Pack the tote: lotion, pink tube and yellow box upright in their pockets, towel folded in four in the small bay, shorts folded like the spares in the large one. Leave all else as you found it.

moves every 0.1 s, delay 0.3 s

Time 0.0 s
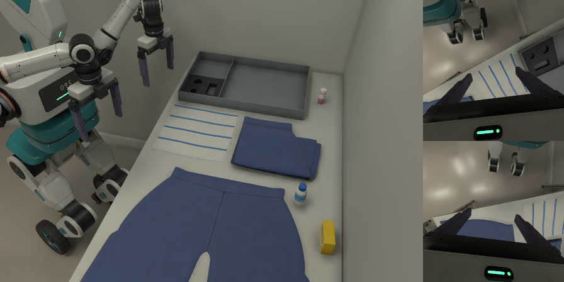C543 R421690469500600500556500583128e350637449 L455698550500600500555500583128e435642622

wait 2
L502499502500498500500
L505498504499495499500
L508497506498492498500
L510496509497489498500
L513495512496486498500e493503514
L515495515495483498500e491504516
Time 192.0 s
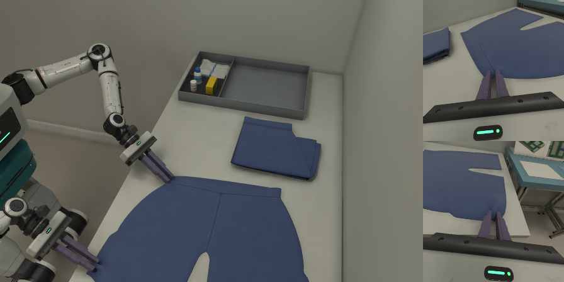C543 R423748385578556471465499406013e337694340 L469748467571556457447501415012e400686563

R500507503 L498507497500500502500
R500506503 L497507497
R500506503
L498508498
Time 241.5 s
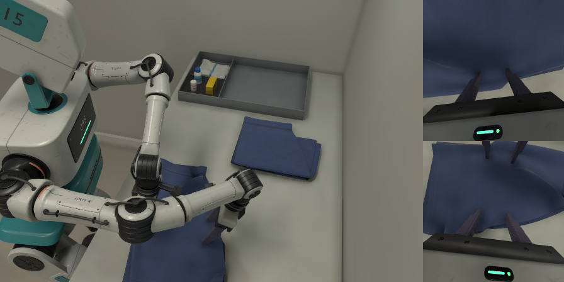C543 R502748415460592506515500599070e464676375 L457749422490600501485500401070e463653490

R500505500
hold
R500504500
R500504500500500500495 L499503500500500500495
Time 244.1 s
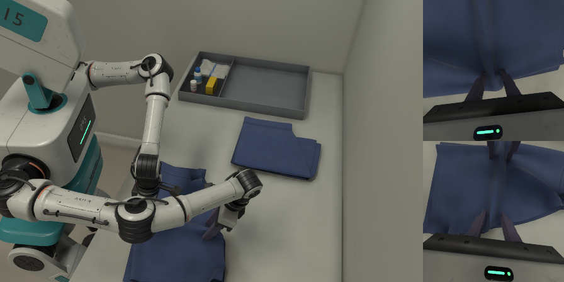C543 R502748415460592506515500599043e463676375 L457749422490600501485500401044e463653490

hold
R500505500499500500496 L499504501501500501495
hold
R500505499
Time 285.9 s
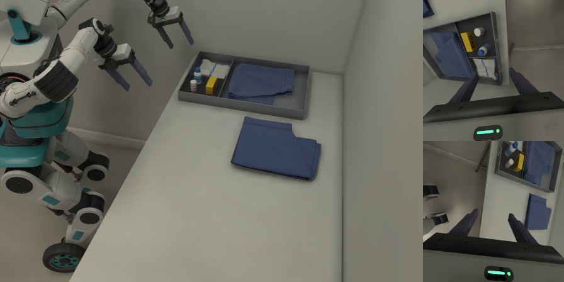C543 R439698535542589516590462478089e407634448 L471705623538591515409534523090e384649655

hold
hold
hold
hold
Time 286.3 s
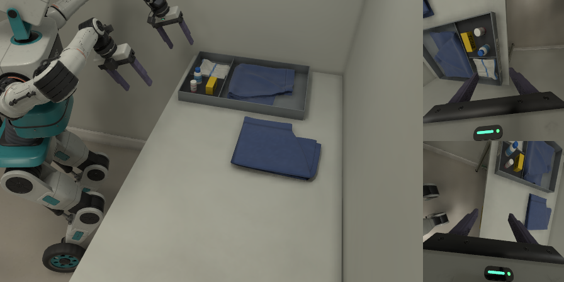C543 R438698534542589516590462478089e407634448 L471705623538591515409534523090e384649655

hold
hold
hold
hold
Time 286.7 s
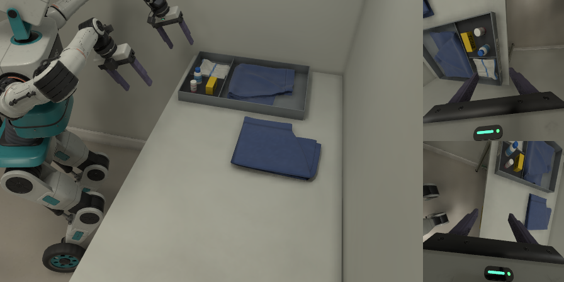C543 R438698534542589516590462478089e407634448 L471705623538591515409534523090e384649655

done
